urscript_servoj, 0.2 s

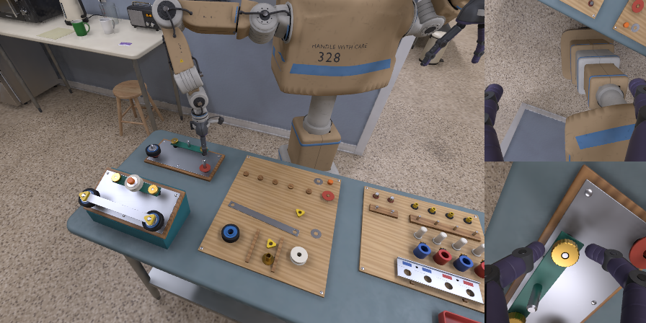R joints 47 103 -98 123 -41 -16 99, 109 -511 933, -1 1 -100, 100 5 -1, 41, tips 0 -29 146, 0 28 146. L joints 152 26 -105 111 -84 56 -100, 282 200 1341, 0 0 -100, 0 -100 0, 126, tips 0 75 146, 0 -74 147. Torso joints 652. Base. Camera 915 -449 1653, -70 8 -71, 11 99 0
servoj([0.8128, 1.7955, -1.7073, 2.1398, -0.7207, -0.2809, 1.7225]) # right
rq_move(172) # right
set_thumb([0.000, -0.029, 0.146]) # right
set_index([0.000, 0.028, 0.146]) # right
servoj([2.6513, 0.4472, -1.8391, 1.9346, -1.4678, 0.9770, -1.7380]) # left
rq_move(0) # left
set_thumb([0.000, 0.075, 0.146]) # left
set_index([0.000, -0.074, 0.147]) # left
set_torso([0.652])
set_base([0.000, 0.000, 0.0000])

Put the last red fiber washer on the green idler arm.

servoj([0.8156, 1.8062, -1.6946, 2.1484, -0.7377, -0.2784, 1.7224]) # right
rq_move(169) # right
set_thumb([0.000, -0.030, 0.146]) # right
set_index([0.000, 0.030, 0.146]) # right
set_base([0.000, 0.000, -0.0004])
